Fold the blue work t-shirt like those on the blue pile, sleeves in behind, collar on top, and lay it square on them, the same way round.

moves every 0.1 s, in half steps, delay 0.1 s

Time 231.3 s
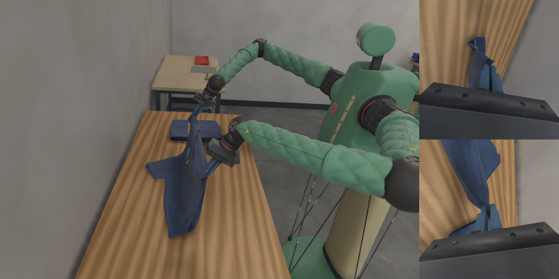C528 R493663616451587498413451496008e589582718 L512657469451587498413451496003e619588374

R563558503499500494500 L573564504499500494500
R561558505501500494500 L571562504499500494500
R559558506e498522502 L571562504e511522495
R559558504500500496500e500522502 L571564504500500496500
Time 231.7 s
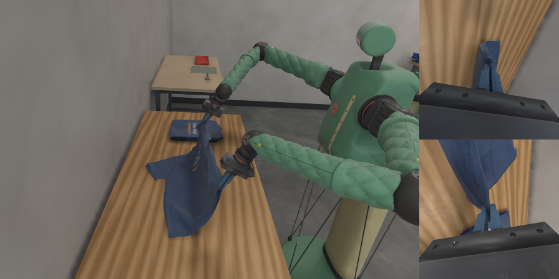C528 R504675616454589498411454496008e592588722 L525670470454589498411454496003e625593371

R559556502500500496500e500524504 L571564504500500496500
R559558504 L569564505500500496500
R559558506502500496500 L569564505500500496500
R559558504 L567566503500500496500
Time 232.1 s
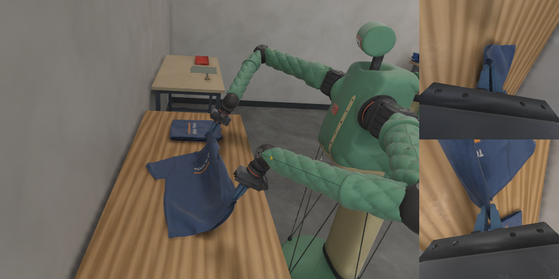C528 R517688617456590498410456496008e594593724 L540684471456590498410456496003e629599369

R559556504500500496500 L563566503500500496500
R561558503e498526500 L559566504502500496500e500524498
R559558504500502498500 L561566503e498520502
R557554504502500496500 L559562502500500496500e500524500
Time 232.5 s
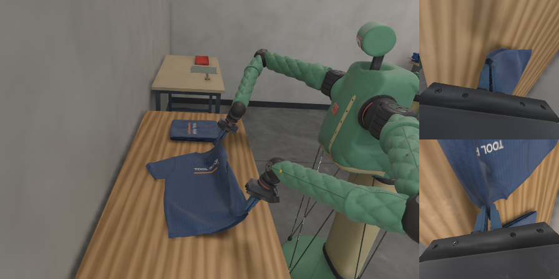C528 R531702617459591498409459497008e595600725 L554701471459591499409459496003e632605368

R553550504 L555560502e498528500
R551546503500500498500 L551556503500500496500
R547546503500500498500 L544550501
R541538504500500498500 L540540502500500498500
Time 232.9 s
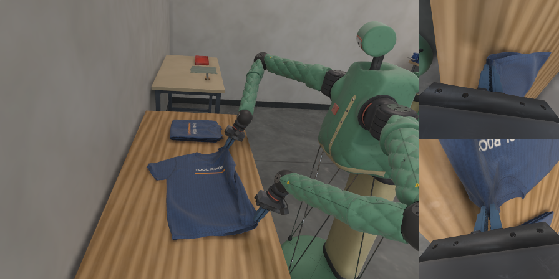C528 R540712618461592498408461496008e597605726 L563712472461592498408461496003e633611368

R536532502500500498500e502532498 L536536502
R530528503500500498500e508540501 L532530502500500498500
R526524501e506534501 L526524501
R522518502500500498500 L520518502500500498500
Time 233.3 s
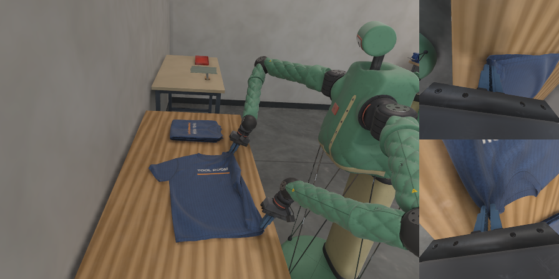C528 R547719618462592498408462496008e599612727 L570720472462592498408462496003e634614368

R516512502 L516512500
R508504501
R504500502 L504500500
hold
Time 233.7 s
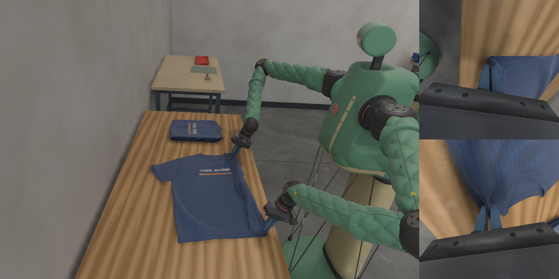C528 R549721618463593498407463496008e599613728 L573722472462593498408462496003e634615368

hold
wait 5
R502496502500500500540 L502494500500500498540
R502492502502500500540 L502492500500500498540
R502490500502500500540 L502490500500500498540
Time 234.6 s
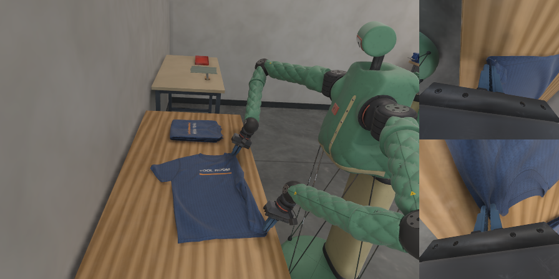C528 R549721618463593499407463496011e600613728 L573722472463593498407463496031e634615368

R502490500500500500540 L502490502500500500539
R502492500500502500537 L502492502
R502492502 L502492500
R504488500500500500500 L504488500
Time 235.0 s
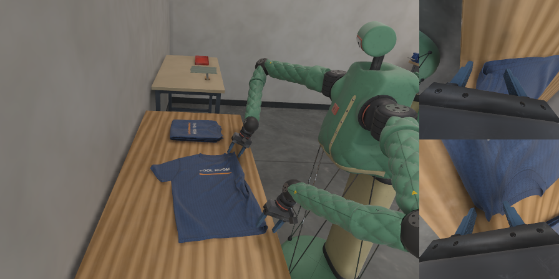C528 R549720618463593499407463497070e600613728 L573720472463593498407463496070e634614367

R506482501 L508482501500500498500
R510476501500500498500 L510476503
R510470501 L510468501502500496500
R508462499500500496500 L508460501e506482497
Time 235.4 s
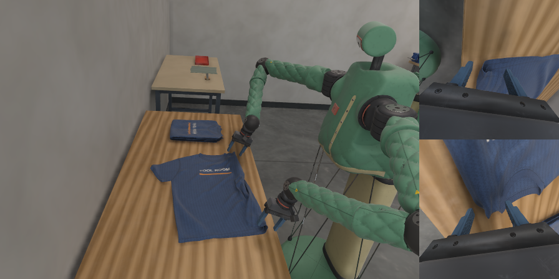C528 R551716618464593499407464497070e601611729 L574717472464593499407464496070e637612366

R504456500499500494500 L502454500500500496500e500476498
R490450501501500494500 L490452499499500492500
R476448501501500492500e487468493 L476450501501500490500
R462450498501500490500e479466488 L462452500501500490500
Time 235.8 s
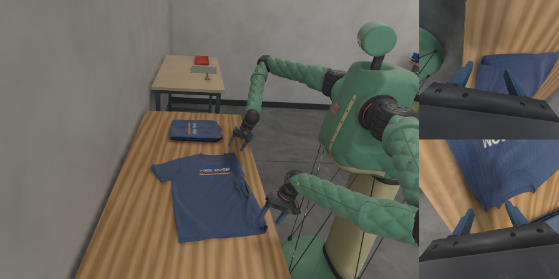C528 R550707618467595499406467496070e602605730 L573707472469595499405468496070e637607366

R451456497501500490500e472470485 L451456497501500490500
R447464496501498490500 L443464496499498490500
R443472494501498490500 L441470496499496490500
R439480495501498488500e459480470 L439478497501496490500
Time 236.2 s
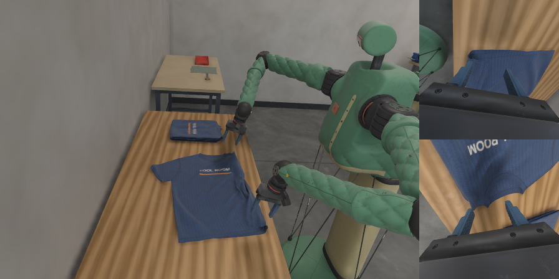C528 R537698617476597499403476496070e597600726 L560699471477597499403477495070e631602368

R437486493501498488500e454480467 L439484493501496490500
R439494491501496490500 L437492493501496490500
R439498491501496490500 L435496493501494490500
R439504493501496490500 L437504493501494490500e443492528
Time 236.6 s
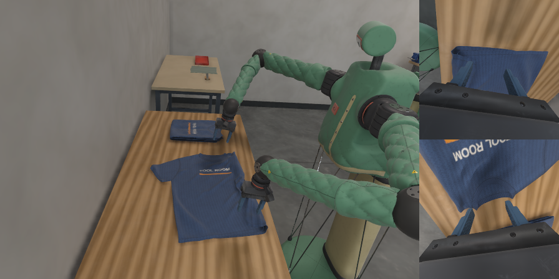C528 R525697616483599499402483493070e589597720 L548697470484599499402484492070e622600372

R437506491499496492500 L437504493501496490500e441490531
R439510491499496492500 L437508493501496492500
R441510490501498492500 L439510495501496494500
R441514490501498494500 L439512493499496494500
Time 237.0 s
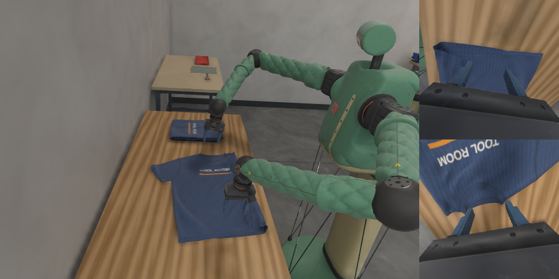C528 R512699614491600499401491491070e580597712 L534699469491600499401491488070e612599377

R441512490501498494500 L439512493499496494500
R441514492501498494500e454512451 L441514494501496494500e446504536
R443512492499498494500e456512450 L443514494501496494500
R451512493500498496500 L449510496500498496500
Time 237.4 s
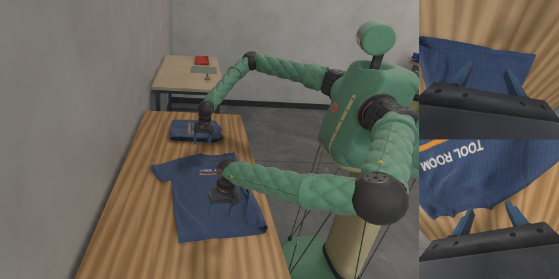C528 R497703611497600500401497489070e572599704 L519703467497600500401497485070e603600383

R457510495502498498500 L457510497500498496500
R465508494502498498500 L466508498
R472506497500500498500 L472506497500498498500
R477504496500500498500 L478504498
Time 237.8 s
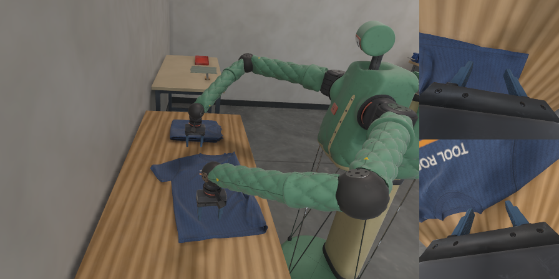C528 R489705610499600500401499488070e567601698 L512706466500600500401500484070e598601387

R484502500 L484502498500500498500
L492500501
hold
R502498500
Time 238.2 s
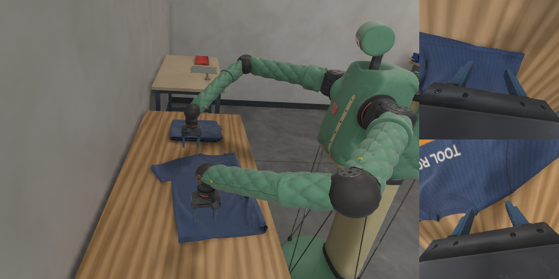C528 R486706610500600500401500488070e566602697 L508706466501600500401501484070e596602388

hold
hold
hold
R502498504
L502498502
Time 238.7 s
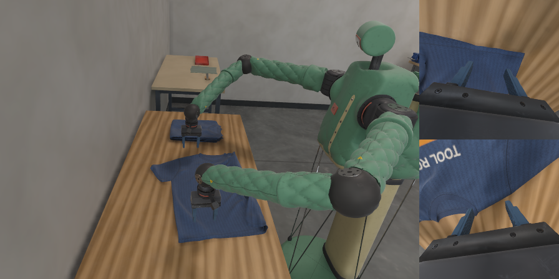C528 R486706610500600500401500488070e566602696 L508706466501600500401501484070e596602388

R502498504
hold
L502496502
hold
R502502502 L502502502
R502512502 L502512500500498500500
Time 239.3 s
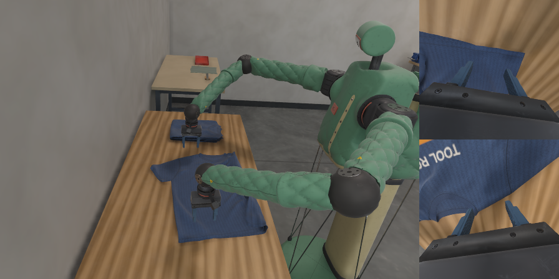C528 R486707610500600500401500488070e566602697 L508707466501600500401501484070e596602388

R502524502 L502522500
R500532502 L502530498500498502500e483518514
R500536502 L502536498500498502500e483518514
R502540502e481526476 L502538498e482522518
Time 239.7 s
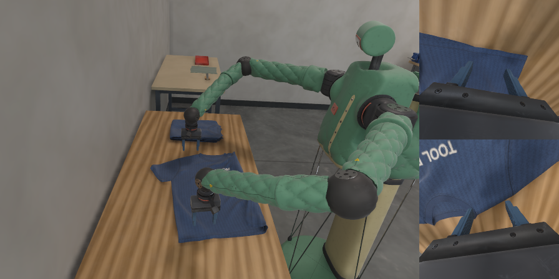C528 R486714610500600500401500488070e565606695 L508714466500600500402500482070e595605389

R502540502 L502538500500498500500e482524516
R500536502498498500500 L502538498500496502500e480526518
R502534504 L502534498
R502528502 L502526500
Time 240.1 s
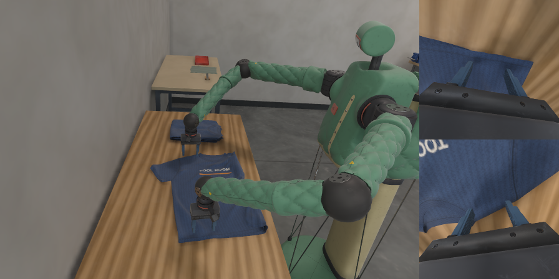C528 R486722611500600500401500487070e564609694 L508722465500600500402500481070e594608390

R504518502 L502516502
hold
hold
hold
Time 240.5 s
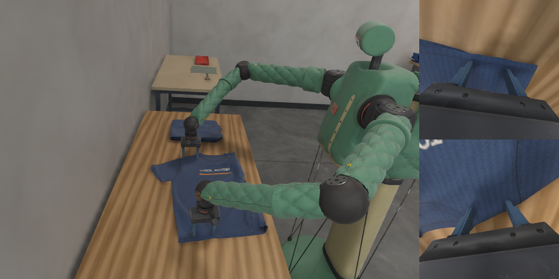C528 R486725611500600500401500487070e564611693 L508725465500600500402500481070e593610391

hold
L502498500
R500500500 L502500500
R500504500 L502502500
R502506500 L502502502
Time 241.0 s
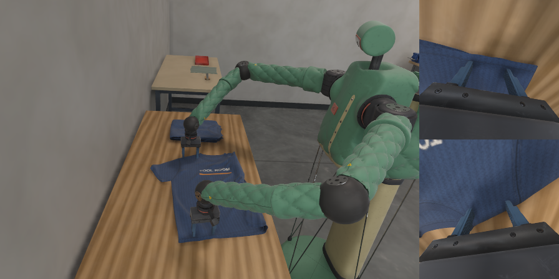C528 R486725611500600500401500487070e564611693 L508725465500600500402500481070e593610391

R502506502 L502504502
R502504502 L502504502
R502504502 L502504502
R502506502 L502502502
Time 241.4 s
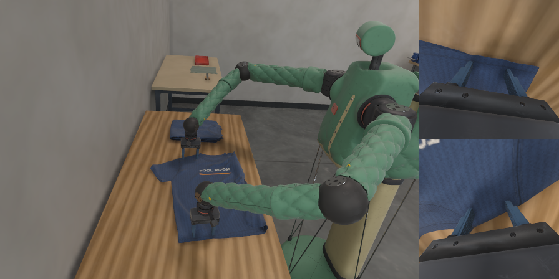C528 R486726611500600500401500487070e564612693 L508726465500600500402500481070e593611391

R502506502 L502504502
hold
hold
hold
hold
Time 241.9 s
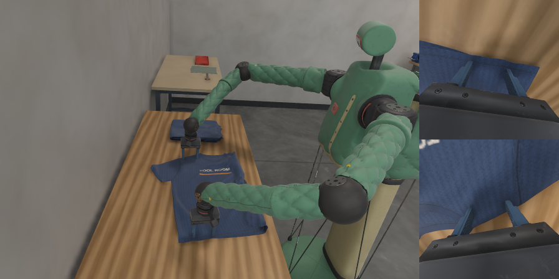C528 R486727611500600500401500487070e563612692 L508727465500600500402500480070e593611391

hold
R504506502500500500490 L504504500500498500490
R504506502500500500490 L504504500500498500490
R502504502500500500490 L502504502500500500490
R502504502500500500490 L502502502500500500490
R504504502500500500490 L504502502500500500490
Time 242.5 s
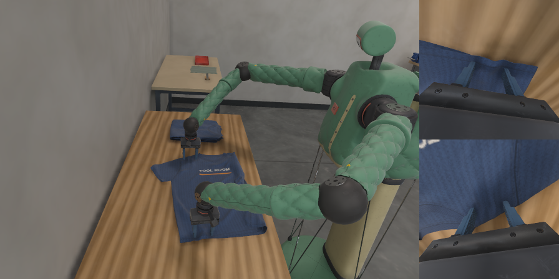C528 R486726611500600500401500487060e563612692 L508727465500600500402500480050e593611392

R504504502500500500490 L504504500500500500490
L504504500500500500490
R502506502500500500490 L504502500500500500490
R502504502500500500490 L504502500500500500490
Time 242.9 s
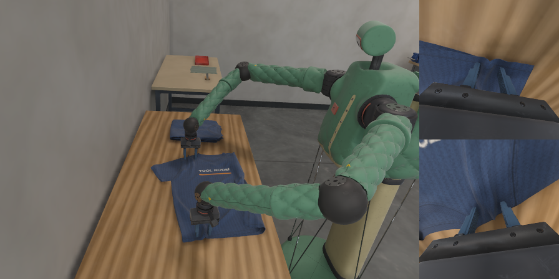C528 R486726611500600500401500487040e563612692 L508727465500600500402500480031e593611391

R504504502500500500490 L504504500500500500490
R504506502500500500490 L504504500500500500490
R504506502500500500490 L504504500500500500490
R504504502500500500490 L504504500500500500490
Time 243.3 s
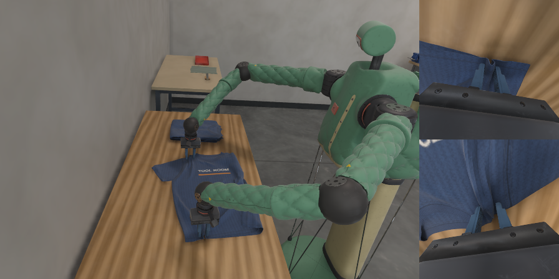C528 R486726611500600500401500487031e564612692 L508727465499600501402500480012e593611391

R504504502500500500490 L504504500500500500494
R502506502500500500490 L504504502500500500494
R502506502500500500490
R504506502502500500490
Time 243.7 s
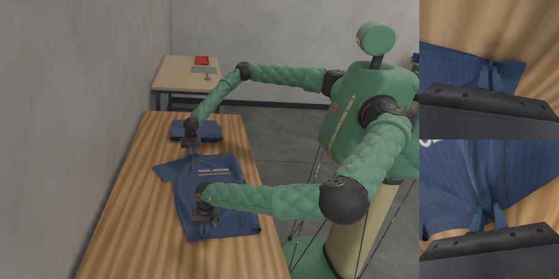C528 R486727610500600500401500487020e564612692 L508727465499600501402499480005e593611391

R504504502500500500490
R504506502500500500494 L504504500500500500490
R504506502500500500495
hold
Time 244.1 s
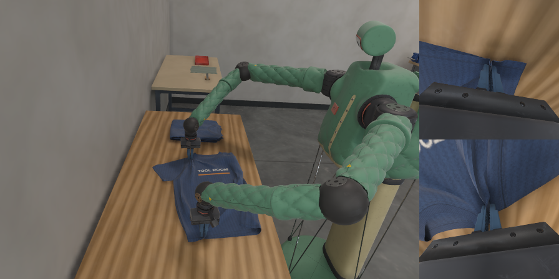C528 R486726610500600500401500487006e563612692 L508727465499600501402499480004e593611391

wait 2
R504504502500500500490
hold
R504506502
hold
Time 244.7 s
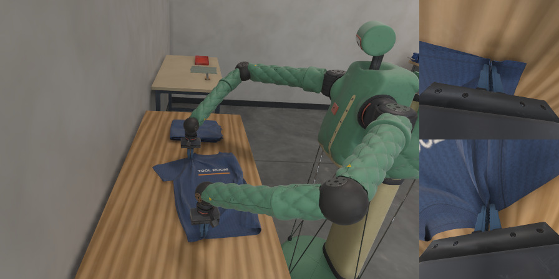C528 R486726610500600500401500487005e564612692 L508727465499600501402499480004e593611391

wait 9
R504504502
hold
R502506502
hold
hold
hold
hold
hold
R506496501500502500500 L504494500498502498500
R508486503 L504486500
R508474503 L504472500498502498500
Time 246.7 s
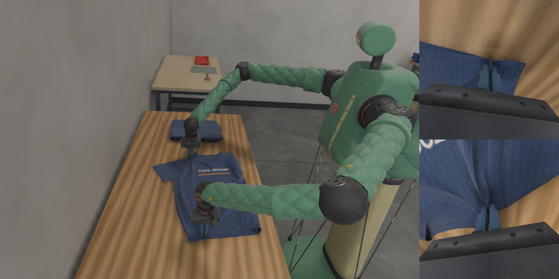C528 R486726611500600500401500488005e564611693 L508726465500600500402500481004e593611391

R510462503 L506462499
R512450501 L506450501500502500500
R512444503500502500500 L506444501
R514438502 L506438499500502500500
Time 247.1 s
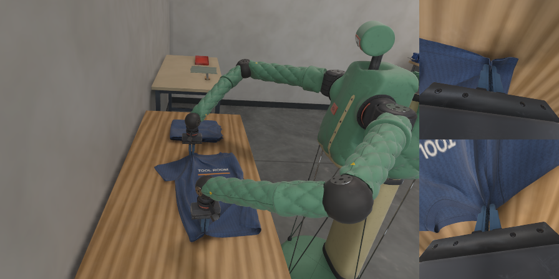C528 R488716611500600500401500488005e566607696 L509716465500600500402500482004e596607389

R516434502500502500500 L506432499e498474500
R518426502e505470508 L508426499500504500500e491482507
R521422506500502500500e507466509 L510420499e506472497
R525420503 L514420498500504500500e508470495
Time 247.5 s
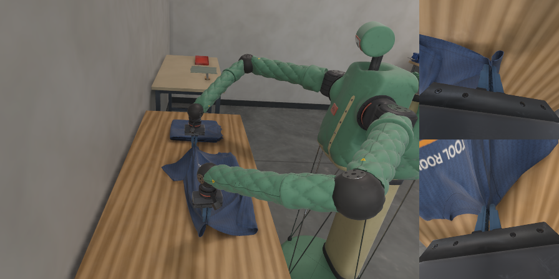C528 R492699611500600500401500490005e570599701 L510699464500600500401500484004e599601386

R528420503500502500500 L516418500e508472495
R529420505 L520420502500504498500e506478497
R528420503500502498500 L518420500e506476497
R533426504 L522424500e510478495
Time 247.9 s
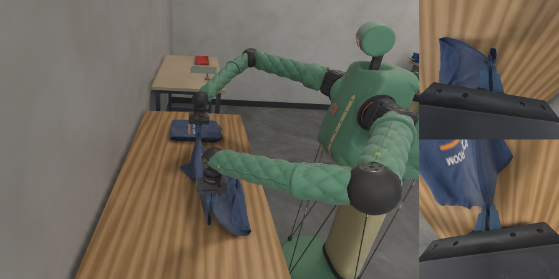C528 R497685612500600500400500491005e575592706 L514685465500600500401500486004e604594383

R534424502500502500500 L522424500500504500500e508476497
R539424504 L526424501
R539426504500502500500 L528426501500504500500
R541426506 L530426503
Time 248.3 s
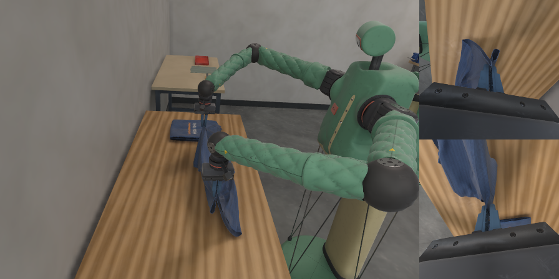C528 R506667612499600500400499492005e580586711 L519667464500600500401500489004e610589379

R543426505500502498500e515472510 L532426500500502498500e514476496
R547428503 L534428502500504498500
R547428503502502500500 L534426500
R549430505 L536428500500504500500
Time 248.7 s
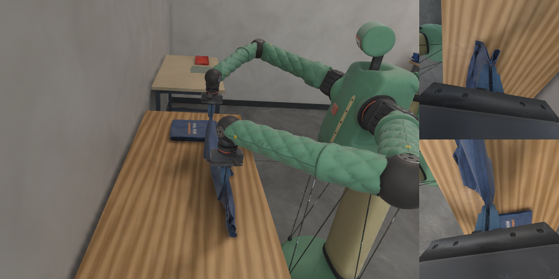C528 R514654613500600500400500493005e587580716 L525654464500600500400500490004e616584377

R549430505500502500500 L538430502
R549432505e519478510 L538432502500504498500e512478497
R551430504500502498500e519474510 L540430502
R555432504500502498500e519478510 L542430501500504500500
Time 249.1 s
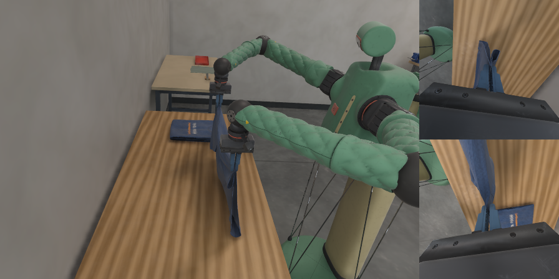C528 R526638614500600500400500494005e593575720 L534638465500600500400500493004e622580374

R555434504e519482510 L544432501
R557432504500502500500e521482510 L544434501500504500500
R559434504e521482510 L544434501
R559438504 L549438503498502498500
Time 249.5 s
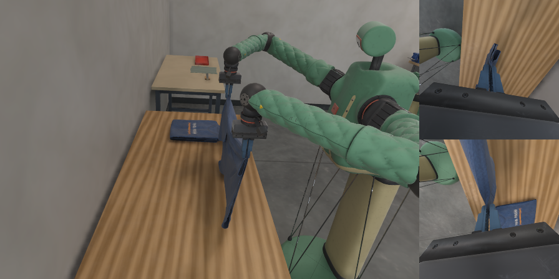C528 R536626614500600500400500495005e600571724 L542626465500600500400500495004e628577372

R559438504500502498500 L551438503500502498500
R559444506 L555442502
R561444503 L559444504
R565448503e521482508 L563446505
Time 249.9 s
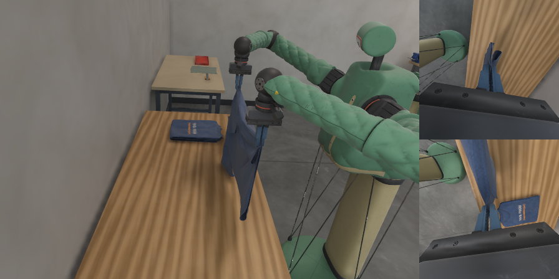C528 R548614615500600500400500496005e606568727 L554614465500600500400500496004e635576370

R565448503 L565448503
R565454505 L567454503
R565462503 L565462503e524492495
R563468503 L561466503
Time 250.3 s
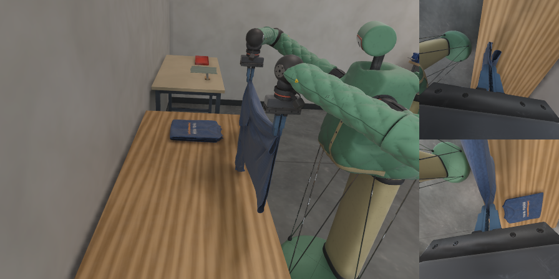C528 R564604615500600500400500496005e613565730 L569604466500600500400500496004e642575367

R559472504 L559470504
R553476504e517492506 L555476504
R549478503 L551480504
R545482503 L544482501
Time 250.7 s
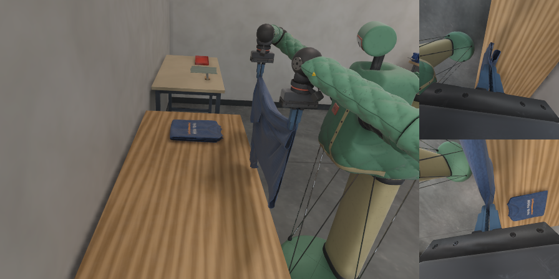C528 R575600616500600500400500496005e618564732 L580599466500600500400500496004e648575366

R542486501 L540484502
R536488502 L534486502
R530488503 L530488503
R525488503 L526490503
